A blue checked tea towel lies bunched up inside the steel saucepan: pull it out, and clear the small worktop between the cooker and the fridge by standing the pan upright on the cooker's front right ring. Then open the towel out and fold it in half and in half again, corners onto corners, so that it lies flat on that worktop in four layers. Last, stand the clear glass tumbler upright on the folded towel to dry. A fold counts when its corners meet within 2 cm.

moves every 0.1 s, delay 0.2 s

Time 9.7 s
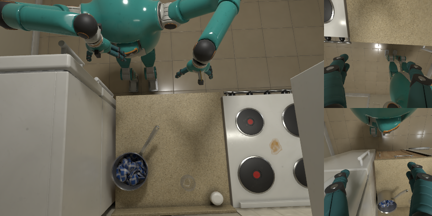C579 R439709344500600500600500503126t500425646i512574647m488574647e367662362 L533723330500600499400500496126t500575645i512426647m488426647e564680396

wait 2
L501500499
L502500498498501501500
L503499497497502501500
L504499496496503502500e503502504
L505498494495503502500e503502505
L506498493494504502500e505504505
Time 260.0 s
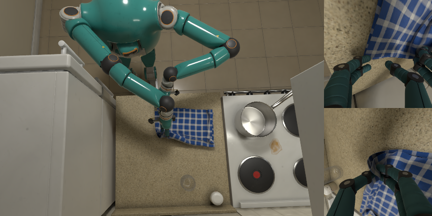C579 R501776272498589455481544588000t500490644i512504643m488502646e441721341 L492781303474580446522451416031t500525645i512476647m488477647e575729365

L499502507
L499505505
L500507502
L500508501
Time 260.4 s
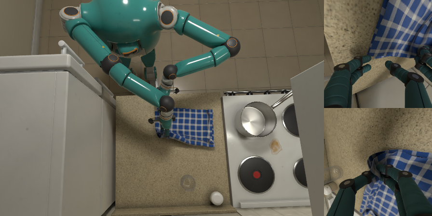C579 R501776272498589455481544588000t500490644i512504643m488502646e441721341 L492781306474580446522451416030t500525645i512477647m488477647e576729366

L500508501
hold
hold
hold
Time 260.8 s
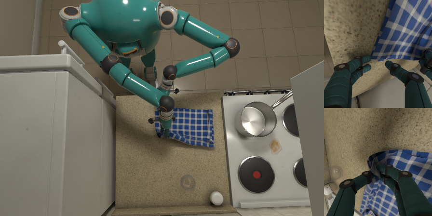C579 R501776272498589455481544588000t500490644i512504643m488502646e441721341 L492785306474580446522451416030t500525645i512477647m488477647e576731366

L500501498
L500501497
L500501496
L500501494
L500501494
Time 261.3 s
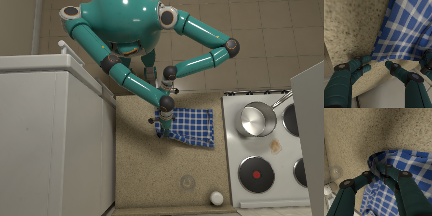C579 R501776272498589455481544588000t500490644i512504643m488502646e441721341 L492785306474580446522451416030t500525645i512477647m488477647e576731366

L499500494i500499500
L499500494
L499500494e499498497
L499500494
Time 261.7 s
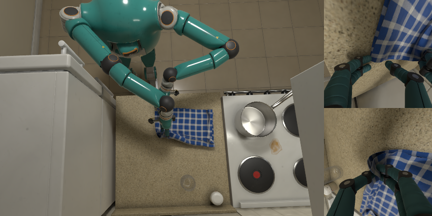C579 R501776272498589455481544588000t500490644i512504643m488502646e441721341 L492785303474580446522451416030t500525645i512478646m488477647e575732364

L500500495
Li500498500
hold
hold
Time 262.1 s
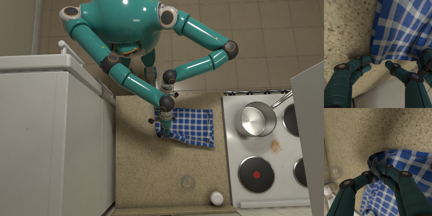C579 R501776272498589455481544588000t500490644i512504643m488502646e441721341 L491785301474580446522451416030t500525645i512477646m488477647e575731363

L499499500
L499497500i500499501
L500495500i500500501
L501495500i500501500
hold
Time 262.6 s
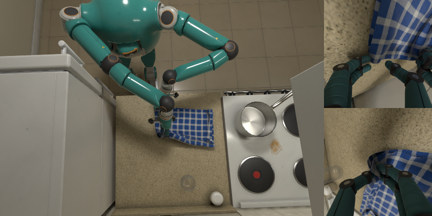C579 R501776272498589455481544588000t500490644i512504643m488502646e441721341 L491784301474580446522451416031t500525645i512476647m488477647e574731363

hold
hold
R500501499 L500496500
R500502498 L500491501
R500503498 L500490500
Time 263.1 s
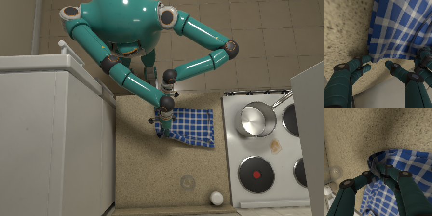C579 R501776272498589455481544588000t500490644i512504643m488502646e441721341 L491783301474580446522451416030t500525645i512477647m488477647e575730363

R500503498 L501492497
R500502497 L501496495
R500502497 L501500495
R500503498 L500502495
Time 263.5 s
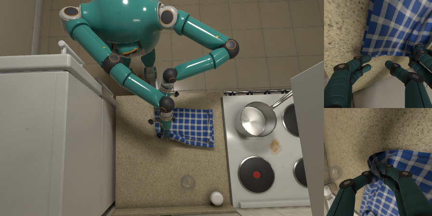C579 R501777271498589455481544588000t500490644i512504643m488502646e442723342 L492779300474580446522451416030t500525645i512477647m488477647e575729363

R500502498 L500503495
R500502498 L501504496
R500502499 L501504497
L500504496
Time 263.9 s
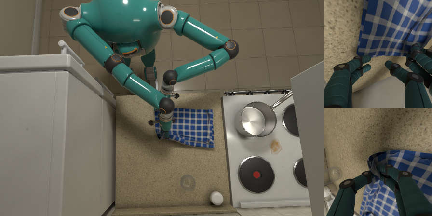C579 R501778270498589455481544588000t500490644i512504643m488502646e444725343 L492780298474580446522451416030t500525645i512477647m488477647e574729363

R500500499 L500503496
L500503497
L500503497
L500503497
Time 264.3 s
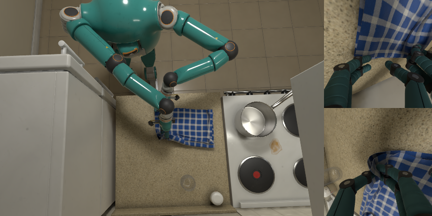C579 R501779269498589455481544588000t500490644i512504643m488502646e445726344 L492781297474580446522451416030t500525645i512477647m488477647e574730362

L500503497
hold
hold
hold
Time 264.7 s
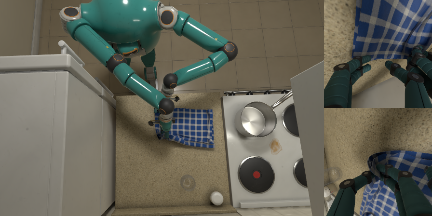C579 R501779269498589455481544588000t500490644i512504643m488502646e445727345 L492783295474580446522451416030t500525645i512477647m488477647e573731361

hold
L500496501
L500493502
R500500500 L500492503
L500493505
L499495511
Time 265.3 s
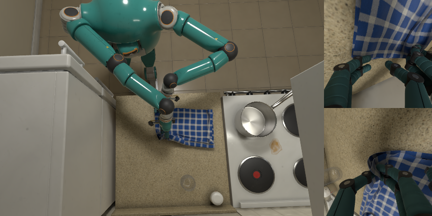C579 R501779269498589455481544588000t500490644i512504643m488502646e445727345 L492781295474580446523451416030t500525645i512477647m488477647e574731362

L499498516e504493507
L499501518
L499503517
L500507513
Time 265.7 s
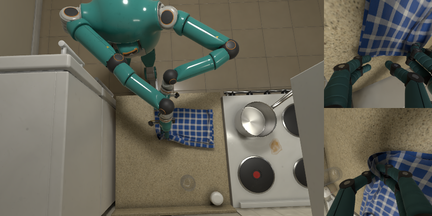C579 R501779269498589455481544588000t500490644i512504643m488502646e446727345 L492779300474580446522451416030t500525645i512477647m488477647e575728364

L500508508
L500509505
L500509501
L500507498
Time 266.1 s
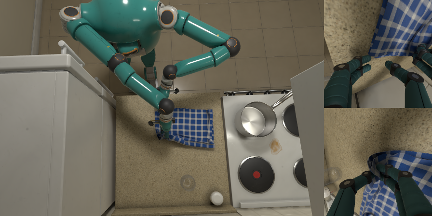C579 R501779269498589455481544588000t500490644i512504643m488502646e446727346 L492782306474580446522451416030t500525645i512477647m488477647e576729366

L500505496
L500502496
L500501495
L499500495
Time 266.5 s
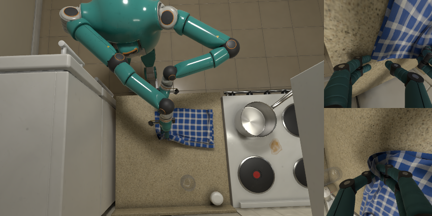C579 R501779269498589455481544588000t500490644i512504643m488502646e446727346 L492785305474580446522451416030t500525645i512477647m488477647e576730365

L499500495
L500500494
L500500494
L500500495
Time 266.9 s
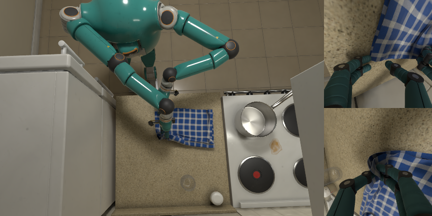C579 R501779269498589455481544588000t500490644i512504643m488502646e446727346 L491785303474580446522451416030t500525645i512477646m488477647e575731364

L500499495
L500498495
L499496496
L499496497
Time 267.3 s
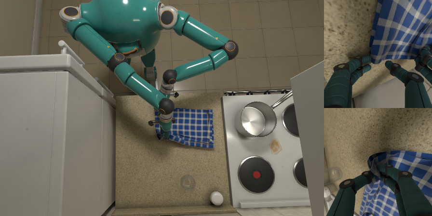C579 R501779269498589455481544588000t500490644i512504643m488502646e446727346 L492785301474580446522451416030t500525645i512477646m488477647e575731363

L500496496
L501497496
L501497496
L500498497
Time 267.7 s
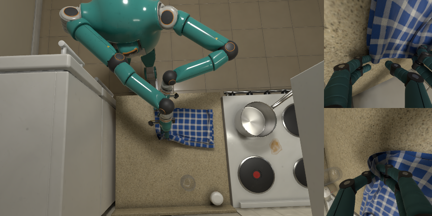C579 R501779269498589455481544588000t500490644i512504643m488502646e446727346 L491783299474580446522451416030t500525645i512477646m488477647e574731363

hold
hold
hold
L500498500
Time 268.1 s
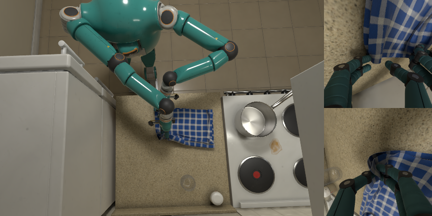C579 R501779269498589455481544588000t500490644i512504643m488502646e446727346 L491782298474580446522451416030t500525645i512477646m488477647e574731362

L500495499
L501496497
L501499495
L501501495
L501502496
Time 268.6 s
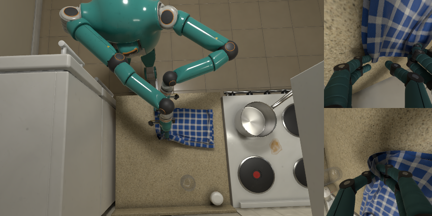C579 R501779269498589455481544588000t500490644i512504643m488502646e446727346 L492781297474580446522451416030t500525645i512477646m488477647e574730362

L500504497
L500504498e499499499
Re498498498 L500504499
L500503499
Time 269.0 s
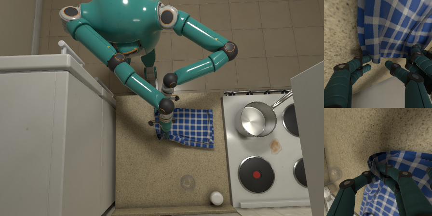C579 R501779269498589455481544588000t500490644i512504643m488502646e446727346 L492782296474580446522451416030t500525645i512477646m488477647e573731361

L500503499
hold
hold
hold
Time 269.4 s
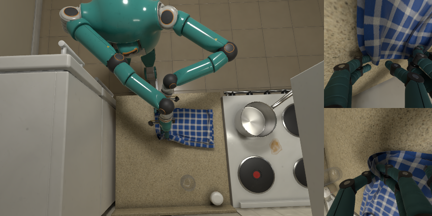C579 R501779269498589455481544588000t500490644i512504643m488502646e446727345 L492783295474580446522451416030t500525645i512477646m488477647e573731361

L500501501
L500502503
L500502503
L500503502
L500504501
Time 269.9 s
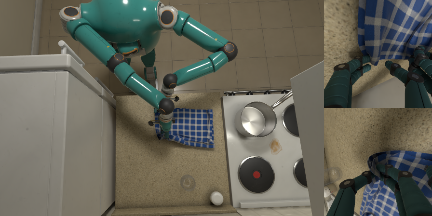C579 R501779269498589455481544588000t500490644i512504643m488502646e446727345 L492784296474580446522451416030t500525645i512478646m488477647e573731361

hold
L500503500i500498501
L500503500
L500503500i500496502
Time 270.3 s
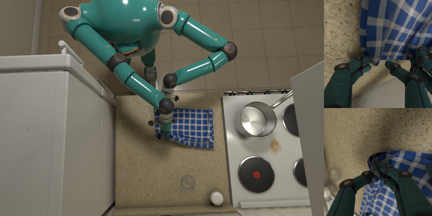C579 R501779270498589455481544588000t500490644i512504643m488502646e446727345 L492785296474580446522451416029t500525645i512479646m488477647e573732362

Li500495502
Li500494502
Li500493502
hold
Li500492503
Li500491503
R500501498 L501503499i500490503
R500503495498500500500
R499504493497500500500 Li500490503
R499504493497500500500e497502496 L500503499i500489503
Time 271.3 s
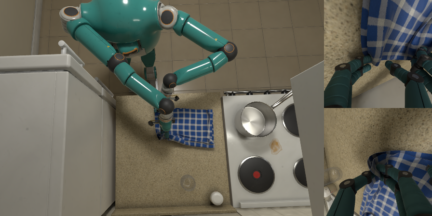C579 R501779269498589455481544588000t500490644i512504643m488502646e446728346 L492785296474580446522451416029t500525645i512480646m488477647e573732362

R499505492497500500500e494500496 Li500488503
R499506492496500500500e496501496
R498505492496500500500e498503496 Li500488503
R499505493497500500500e498503498 L500503500i500487503
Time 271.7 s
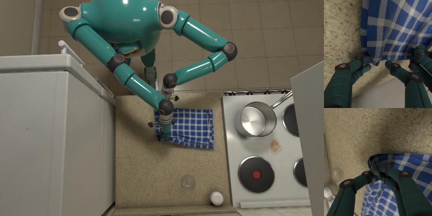C579 R500781266499587451481548586000t500490644i512504643m488502646e446729345 L492785296474580446522451416029t500525645i512479646m488477647e573732361

R498506493497500500500e498504498 L500503500
R499504492496500500500e498504499
R499503493 Li500487502
R499504497499500500500
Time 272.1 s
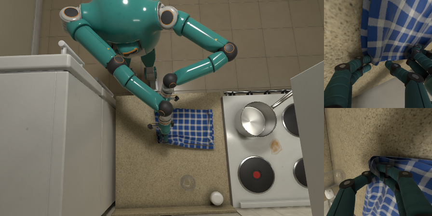C579 R500784263498585447481552583000t500490644i512504643m488502646e444730344 L492784296474580446522451416029t500525645i512479646m488477647e573732361

Li500487502
hold
L500503501i500487503
hold
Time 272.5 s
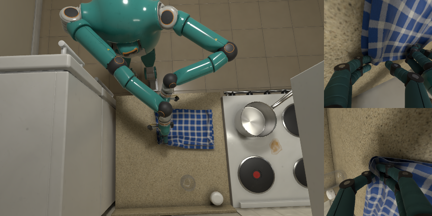C579 R499784262498583445481554582000t500490644i512504643m488502646e445732344 L492784296474580446522450416030t500525645i512478646m488477647e573732361

hold
hold
R500499499t500520489i500489495m500484491
R500499499499500499500t500505497i500503500m500501498 Li500487502
R500499498t500488501i500517503m500519501
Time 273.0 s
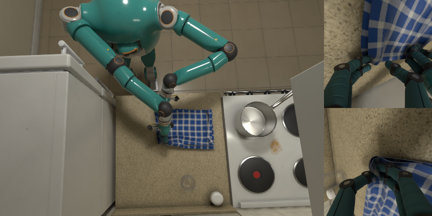C579 R499784262499583445481554582000t500490644i512504643m488502646e444731344 L492784296474580446522450416030t500525645i512477647m488477647e573732362

R499498496498500499500t500483502i500521503m500522501
R501499496498500499500t500482502i500519502m500522501
R501498495498501499500t500491501i500510501
R502500496498500499500i500503500m500510500 Li500487503
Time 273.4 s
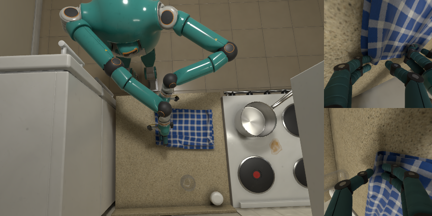C579 R499783261500582443482556580024t500478645i512520646m488518646e442729341 L492784296474580446522450416030t500525645i512477646m488477647e573732362

R501500496498500499500m500508500
R501500495498500499500t500501500
R501500496497500499500m500505501
R501500496497501499500m500503501
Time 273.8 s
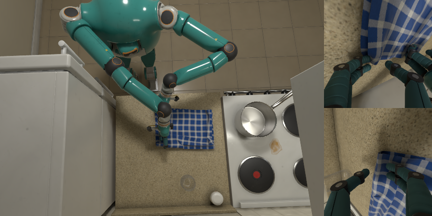C579 R500782259501580440483559579037t500472645i512526647m488527646e442730342 L492784296474580446522450416030t500525645i512477646m488477647e573732362

R500499495498501499500m500501501
R501499496498500499500m500497500 L500503501
R500499496498500499500m500496500
R500499495498500499500m500496500
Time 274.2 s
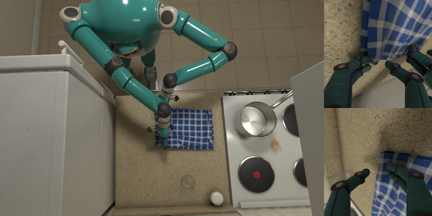C579 R500782257501578438485562577038t500473645i512526647m488530647e443730342 L492784296474580446522450416030t500525645i512477647m488477647e573732362

R500500495497500499500
R500501495497500500500
R499500494497500500500
R500501495497500500500 Li500488502
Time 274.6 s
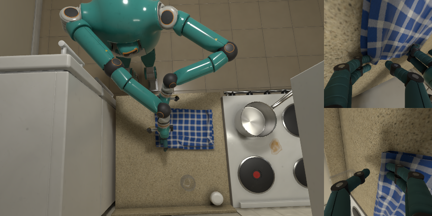C579 R500782255502576435485565575036t500473645i512526647m488526647e442730341 L492784296474580446522450416031t500525645i512476647m488477647e573732362

R499500494496500500500
R500501494496500500500 L500503500
R499500494496500500500
R500501495496500500500 Li500489502
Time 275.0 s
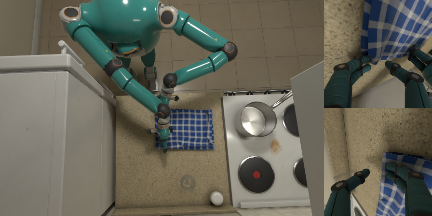C579 R500781252502572431485569571036t500473645i512526646m488526647e442731341 L492784296474580446522450416031t500525645i512476647m488477647e573732362

R500500494496500500500
hold
hold
Li500490502
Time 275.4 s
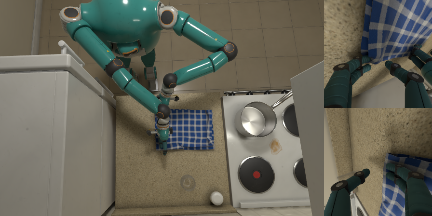C579 R499782250502568427485573567036t500473645i512526646m488526647e442733342 L492784296474580446522450416031t500525645i512476647m488477647e573732362

hold
R500500500500500499500
R499496499501503496500
R498493498502506494500 Li500491502
R498492500502505495500
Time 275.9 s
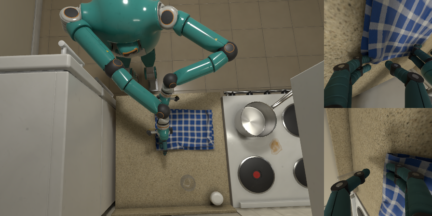C579 R499781250503568427487573567036t500473645i512526646m488526647e442732341 L492784296474580446522450416031t500525645i512476647m488477647e573732362

R499492503503502498500
R499493507506500500500
R500498512510499501500
R500500515511500501500 Li500491502
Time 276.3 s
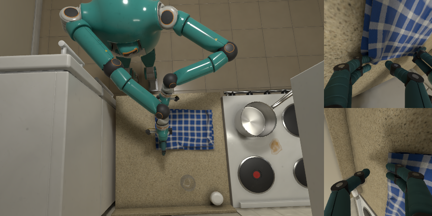C579 R499778251503571430495570571036t500473645i512526646m488526647e441730341 L492784296474580446522450416031t500525645i512476647m488477647e573732362

R499502517512500500500
R498502517511500500500 Li500492502
R498503516510500501500
R499506514509500501500
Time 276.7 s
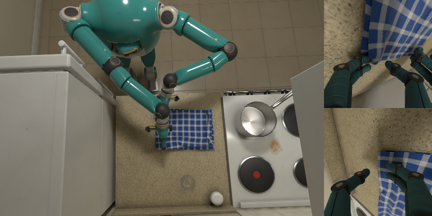C579 R498778258502582443494557582036t500473645i512526646m488526647e441727341 L492784296474580446522450416031t500525645i512476647m488477647e573732362

R500509511507500500500
R499509506504500500500
R499508502 Li500492502
R500507501
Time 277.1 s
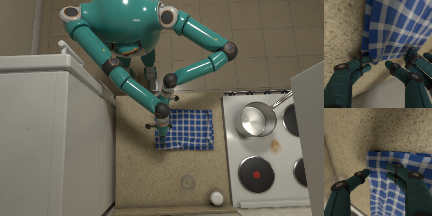C579 R498781264502588453493547588036t500473645i512526646m488526647e441727340 L492784296474580446522450416031t500525645i512477647m488477647e573732361

R500505500
R499503499
R500501500
hold
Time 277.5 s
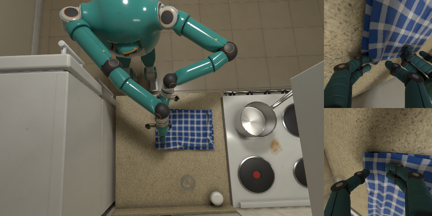C579 R498783264502588453493547588036t500473645i512526646m488526647e440727340 L492784296474580446522451416030t500525645i512477647m488477647e573732362

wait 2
R500501500
R500502500
R500503499
hold
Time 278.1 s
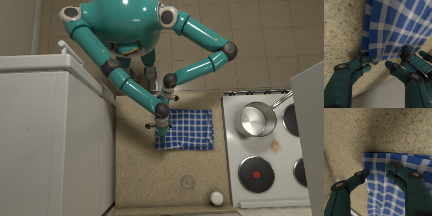C579 R498784264502588453493547588036t500473645i512526646m488526647e440727340 L492784296474580446522451416030t500525645i512477647m488477647e573732362

R501502499 Li500493501
R500502497499500500500
R500502496498501500500
R500501496 L500503500
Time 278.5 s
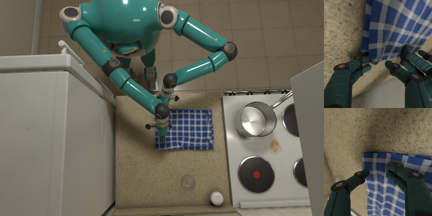C579 R498784264502588453493547588036t500473645i512526646m488526647e441729340 L492784296474580446522451416030t500525645i512477647m488477647e573732362

R501502497498500500500 Li500493502
R500502496
L500503500
hold
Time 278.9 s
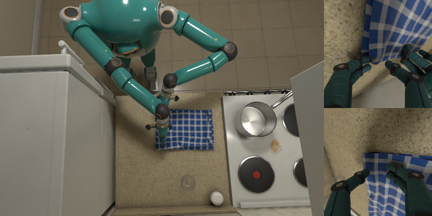C579 R498785262501587450494550586036t500473645i512526646m488526647e442730342 L492784296474580446522451416030t500525645i512477646m488477647e573732361

L500504500
hold
L500503500
R500501499499500500500 Li500491503
Ri500501501
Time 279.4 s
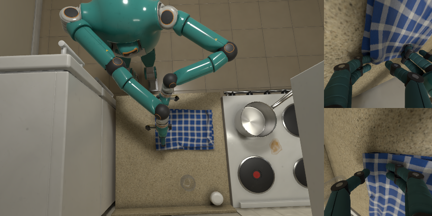C579 R498785262501587450494550586035t500473645i512526646m488526647e443731343 L492784296474580446522451416030t500525645i512478646m488477647e573732362

R500501498498500500500m500501500
R501501497497500500500
R500501496497500499500
R500502496497500499500i500501500
